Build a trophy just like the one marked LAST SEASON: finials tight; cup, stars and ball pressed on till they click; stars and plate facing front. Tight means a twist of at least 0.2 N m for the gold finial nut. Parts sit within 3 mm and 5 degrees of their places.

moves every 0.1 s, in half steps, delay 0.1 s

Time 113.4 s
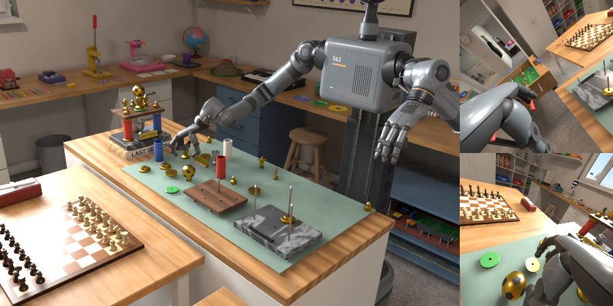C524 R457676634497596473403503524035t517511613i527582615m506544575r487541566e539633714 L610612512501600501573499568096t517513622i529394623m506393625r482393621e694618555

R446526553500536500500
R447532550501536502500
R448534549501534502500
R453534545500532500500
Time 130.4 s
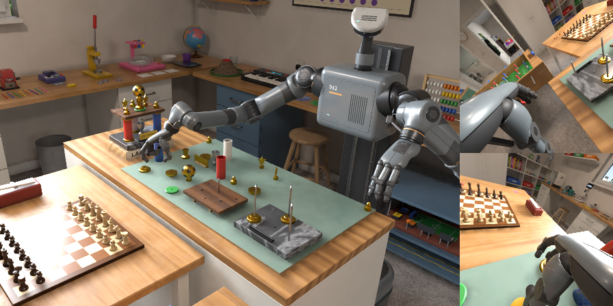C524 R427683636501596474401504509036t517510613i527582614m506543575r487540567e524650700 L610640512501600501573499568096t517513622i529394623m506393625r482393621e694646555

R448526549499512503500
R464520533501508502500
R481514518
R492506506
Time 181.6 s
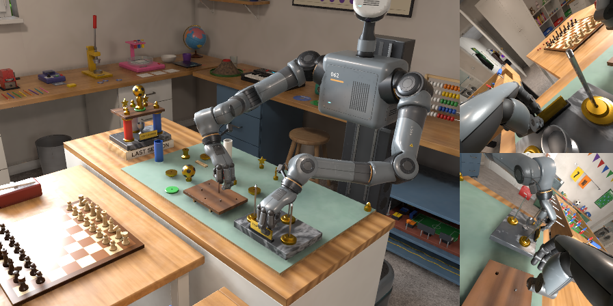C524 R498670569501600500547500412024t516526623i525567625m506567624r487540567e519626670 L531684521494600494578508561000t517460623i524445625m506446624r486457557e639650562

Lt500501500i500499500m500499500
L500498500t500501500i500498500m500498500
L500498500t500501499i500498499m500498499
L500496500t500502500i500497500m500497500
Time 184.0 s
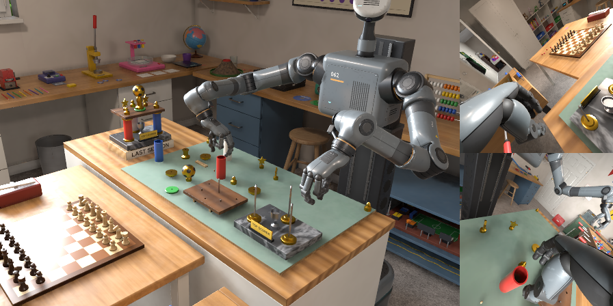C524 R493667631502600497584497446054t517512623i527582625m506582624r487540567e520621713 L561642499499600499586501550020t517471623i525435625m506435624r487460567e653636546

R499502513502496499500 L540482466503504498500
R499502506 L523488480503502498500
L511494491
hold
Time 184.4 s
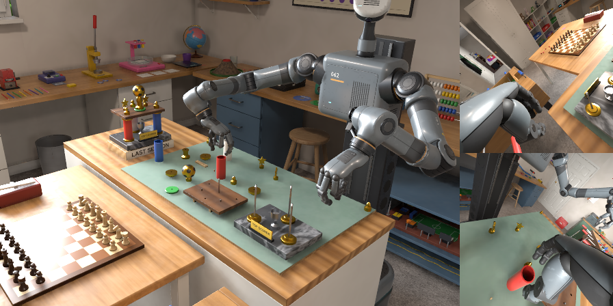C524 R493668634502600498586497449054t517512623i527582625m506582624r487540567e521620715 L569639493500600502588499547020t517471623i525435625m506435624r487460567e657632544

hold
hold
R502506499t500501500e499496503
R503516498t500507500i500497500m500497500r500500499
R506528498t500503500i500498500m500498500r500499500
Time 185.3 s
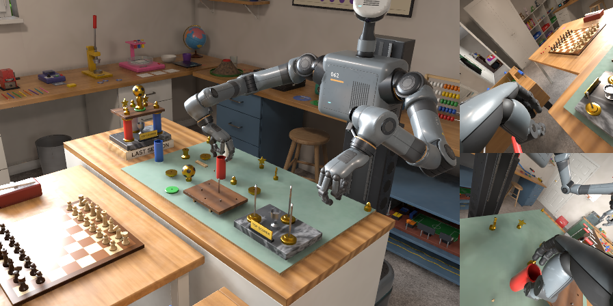C524 R494675633502600498585497448043t517519623i526578625m506578624r487540566e521623715 L569639492501600502588499547020t517471623i525435625m506435624r487460567e657632544

R500508500t500502500i500496500m500496500
Ri500495500m500496500
Rt500503500i500495500m500496500
Rt500498500i500501500m500496500
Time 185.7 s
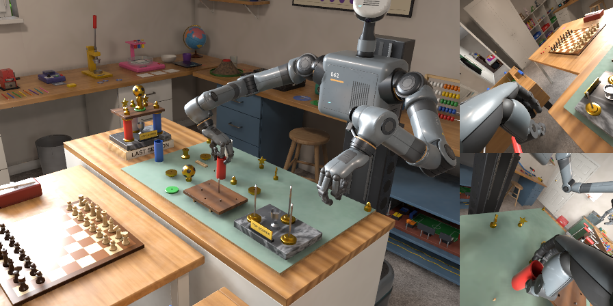C524 R494677633502600498585497448034t517522623i526572625m506572624r487541566e522624715 L569639492501600502588499547020t517471623i525435625m506435624r487460567e657632544

Rt500501500i500499500m500500501
Rt500510498i500496499m500498499r500500499
Rt501516497i499492498m500496498r500500497
Rt501512498i499494499
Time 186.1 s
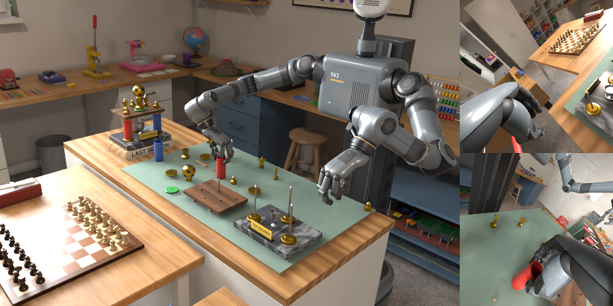C524 R494677633502600498585497448032t517523623i526571625m506571624r487541566e522624715 L569639492501600502588499547020t517471623i525435625m506435624r487460567e657632544

R500494500t501512498i499493499m500495499r500500497
R502488499r500500497
R503478493t502513497i499492498m500493498
R505466482500502500500r500500497
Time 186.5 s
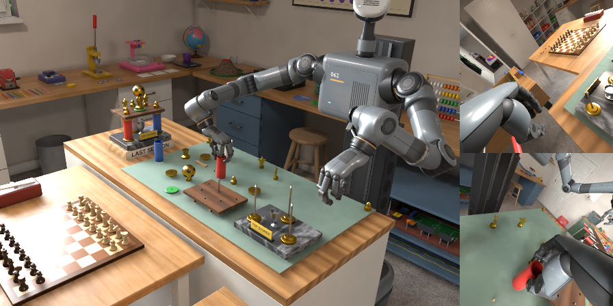C524 R494676633502600498585497448031t517523623i526571625m506571624r487541562e521623715 L569639492501600502588499547020t517471623i525435625m506435624r487460567e657632544

R513456462500508500500
R522452442500510500500t501515497r500501497
R527450425500512500500
R529452414499516498500i499492498r500501498
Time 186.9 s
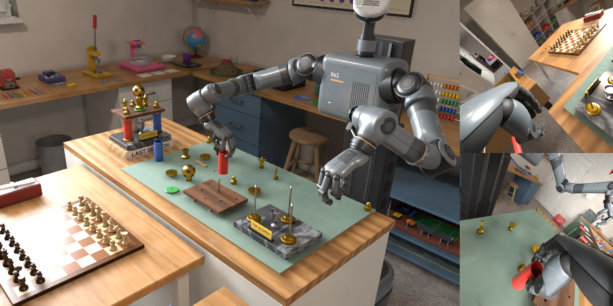C524 R497667625502600498583497444031t517523623i526571624m506570624r487541559e520622712 L569638493501600502588499547020t517471623i525435625m506435624r487460567e657632544

R530456408499516498500r500501498
R533458406500516500500t502516496i499491498m500493498
R533456406498516501500t502517496e486492440
R533456406498516501500t503519495i499490498m500492497
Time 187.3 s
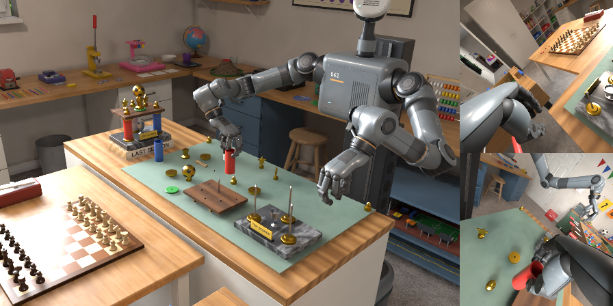C524 R503657605502600499576497435031t516523623i526570624m506570624r486542556e516622700 L569639492501600501588499547020t517471623i525435625m506435624r487460567e657632544

R532458407498518501500
R531458405498518501500
R531456405497516499500m500492498
R533458406497516499500
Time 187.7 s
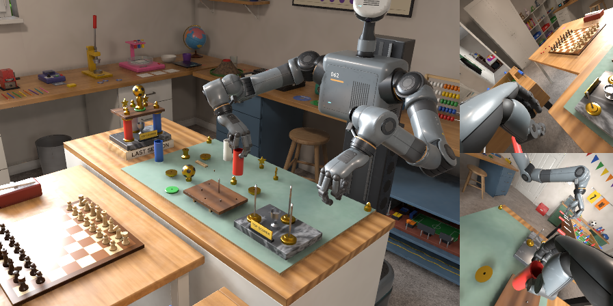C524 R511647584502600498567498426030t517524623i526571624m506570624r486542556e514620684 L569639492501600501588499547020t517471623i525435625m506435624r487460567e657632544

R533458406498516501500
R532458407498516501500
R530464411500516500500
R528472416498516501500
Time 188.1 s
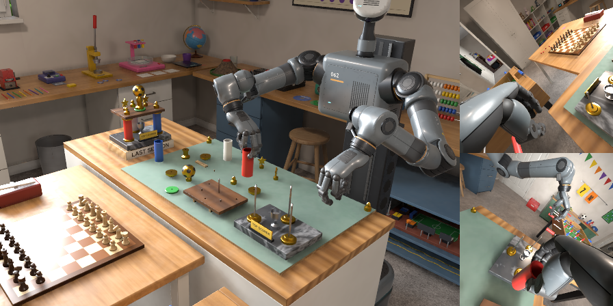C524 R518638563502600498557497418030t517524623i526571625m506570624r486542556e516616667 L569639492501600501588499547020t517471623i525435625m506435624r487460567e657632544

R522484432498512501500
R516496451498508501500
R508502473498506501500
R502502492
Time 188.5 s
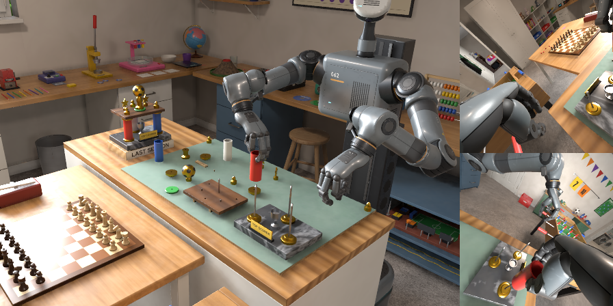C524 R523634548501600498550498413030t517524623i526571625m506570624r486542556e520611653 L569639492501600502588499547020t517471623i525435625m506435624r487460567e657632544

R499502498
hold
hold
hold
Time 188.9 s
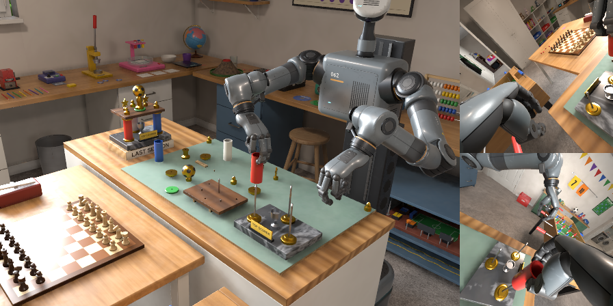C524 R524635546501600498549498413030t517524623i526571625m506570624r486542556e520612653 L569639492501600502588499547020t517471623i525435625m506435624r487460567e657632544

hold
R499508503
R499522503
R498544501501500497500
R498562501
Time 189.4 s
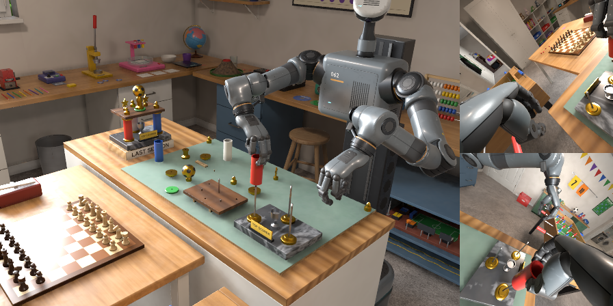C524 R524638547501600498549497413030t517524623i526571625m506570624r486542556e521614653 L569639492501600502588499547020t517471623i525435625m506435624r487460567e657632544

R498572501e504526509
R500574500e504522509
R500572500e508526509
R501570502
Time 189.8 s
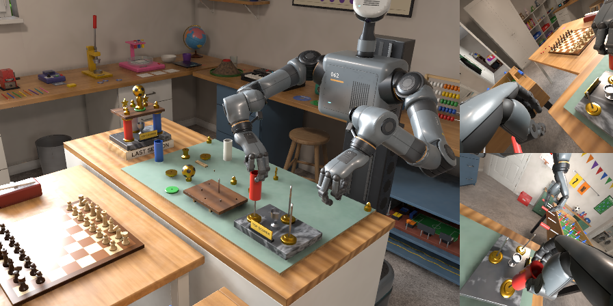C524 R523652547502600498549497413030t517524623i526571625m506570624r486542556e521618655 L569639492501600502588499547020t517471623i525435625m506435624r487460567e657632544

R501560502
R500542500
R500528500
R500518500
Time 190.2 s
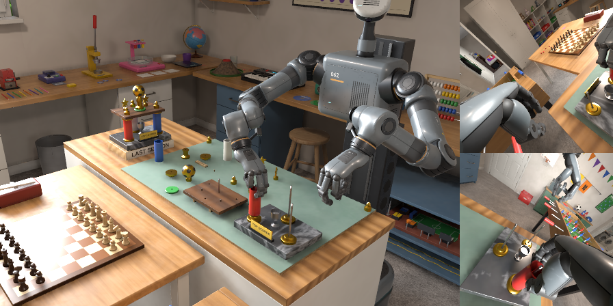C524 R523666547502600498549497413030t517524623i526571625m506570624r486542556e524624655 L569639492501600502588499547020t517471623i525435625m506435624r487460567e657632544

R500508500
R500504500
hold
hold
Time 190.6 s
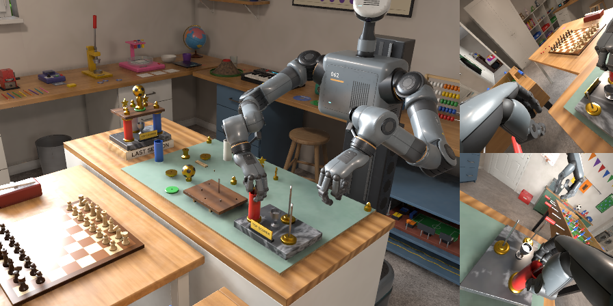C524 R523668547502600498549497413030t517524623i526571625m506570624r486542556e524624655 L569639492501600502588499547020t517471623i525435625m506435624r487460567e657632544

hold
R501502502t500509498i500495499m500496499
Rt499500500i500499500m500499500
R500500500t500499500i500501500m500501500
R500498500t501499500i500502500m500502500
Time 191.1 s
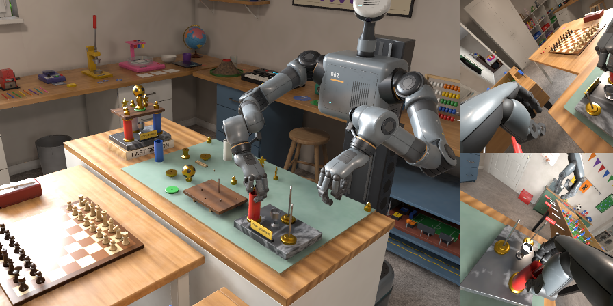C524 R523668547502600498549497413033t517522624i526571625m506571624r486542556e524625655 L569639492501600502588499547020t517471623i525435625m506435624r487460567e657632544

Rt501499500i500503500m500502500
R500496500t500498500i500503500m500503500
Rt500493500i501506500m500507500r500499504
Rm500506500r500498506
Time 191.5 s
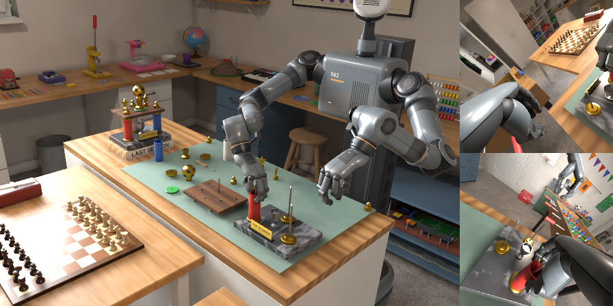C524 R523667547502600498549497413038t517520624i526575625m506574624r486542556e524624655 L569639492501600502588499547020t517471623i525435625m506435624r487460567e657632544

Rr500498508
hold
R500498500t500498500i500502500m500502500r500500504 L501500502
R500490500t500497500i500503500m500503500 L508500509
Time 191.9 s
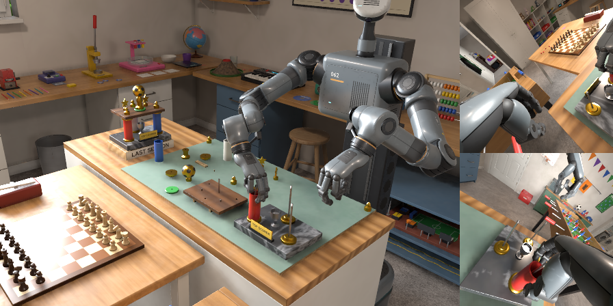C524 R523667547502600498549497413048t517514624i526579625m506579625r487540565e524624655 L569639492501600502588499547020t517471623i525435625m506435624r487460567e657632544

R500476500 L518498517
R501456504r500500501 L535500532
R499438513500498500500 L549500544498502501500
R495436529500496500500 L550500546
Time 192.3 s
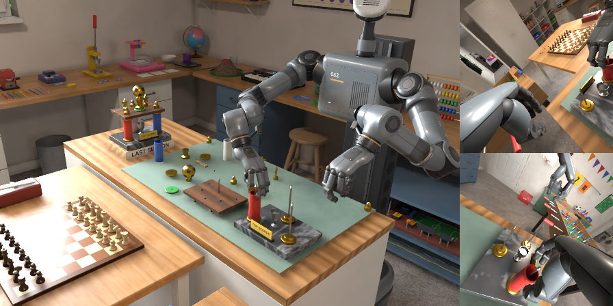C524 R523661547502600498549497413053t517512624i527582625m506582625r487540566e523623656 L575639498500600501588499547020t517471623i525435625m506435624r487460567e661634545

R492446549500492500500 L544498541499500498500
R485466572500488500500 L528500527
R482486589500484500500 L513500513
R480504597502482499500 L505500504
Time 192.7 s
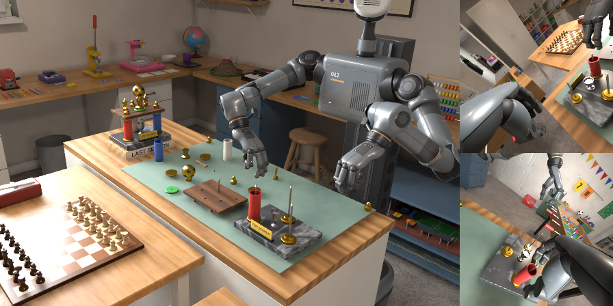C524 R521650560502600497555497417054t517512624i527582625m506582625r487540567e518621664 L583639505500600500588500547020t517471623i525435625m506435624r487460567e671638549

R480510600502482499500 L501500502
R481512601502482499500
R482514603502482499500e493498584
R482514603502482499500
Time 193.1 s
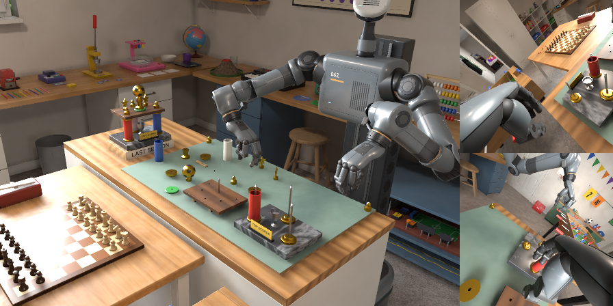C524 R517652581502600497566497425054t517512624i527582625m506582625r487540567e516623682 L583638505501600500588499547020t517471623i525435625m506435624r487460567e671638549

R479512603502482499500
R481514601502482499500
R481514601502482499500
R481514601502482499500
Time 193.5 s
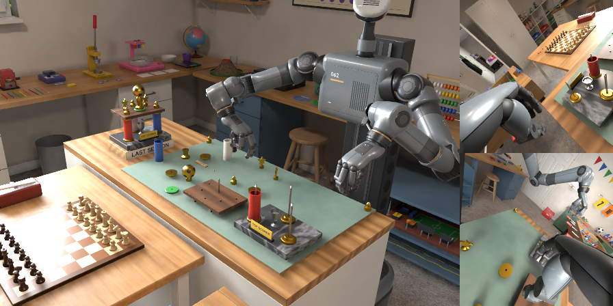C524 R512655604502600497575497434054t517512624i527582625m506582625r487540567e516622700 L583638505501600500588499547020t517471623i525435625m506435624r487460567e671638549

R481514601502482499500
R481514601502482499500
R481512601502482499500
R479512603502482499500
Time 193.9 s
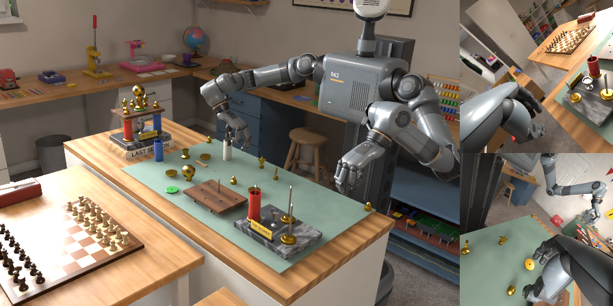C524 R508658629502600497584497446054t517512624i527582625m506582625r487540567e522617720 L583638505501600500588499547020t517471623i525435625m506435624r487460567e671638549

R479514603502482499500
R481514601502482499500
R481514601500482500500e525458553
R481514601500482500500e528460549
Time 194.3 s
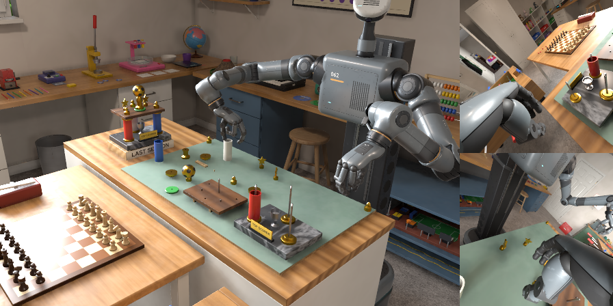C524 R503661651502600497590497457054t517512624i527582625m506582625r487540567e527610733 L583639505501600500588499547020t517471623i525435625m506435624r487460567e671638549

R481512601503484501500e527466540
R482516596503484501500e525470534
R484520585502486499500e519474526
R487520567502488499500e513484516
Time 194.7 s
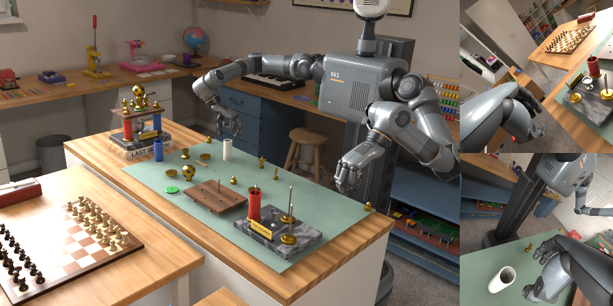C524 R500664670502600498594497467054t517512624i527582625m506582625r487540567e532604739 L583638505501600500588499547020t517471623i525435625m506435624r487460567e671638549

R491520544502492499500e508496509
R496514522e506504506
R498508508e500502500
Le504496499
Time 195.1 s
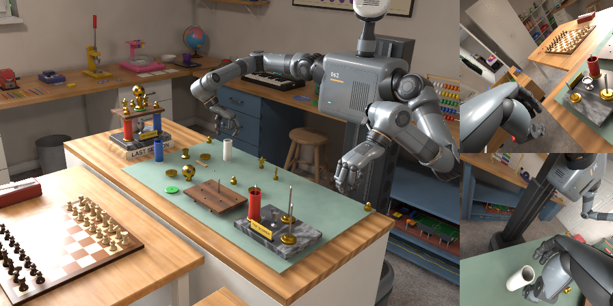C524 R498668678503600498596497471054t517512624i527582625m506582625r487540567e534603742 L583638505501600500588499547020t517471623i525435625m506435624r487460567e671638549

R500500500
hold
hold
hold
R504508499t500501500
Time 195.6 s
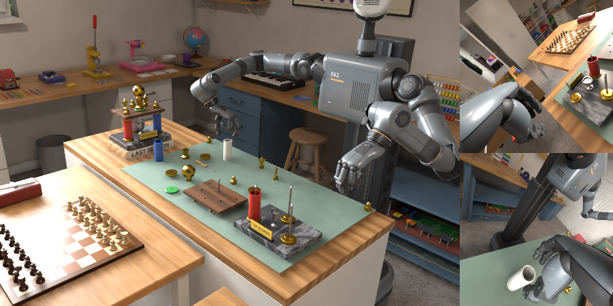C524 R498668679503600498596497471054t517512624i527582625m506582625r487540567e534602742 L583638505501600500588499547020t517471623i525435625m506435624r487460567e672638549

R506516498t500507500i500497500m500497500r500500499
R506528498t500503500i500498500m500498500r500499500
R508536497498498501500t500504500i500498500m500498500r500500499
R506534498t500511499i500494500m500494499r500500498
